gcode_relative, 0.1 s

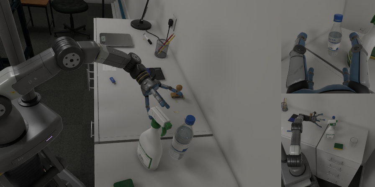R 431 423 150, 92 -19 -34, -37 -67 -64, 126, tips 0 -73 123, 73 0 123, 0 73 123, -73 0 123. Camera 635 -148 723, -37 65 -66, 81 58 12

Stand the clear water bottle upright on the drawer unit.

M2
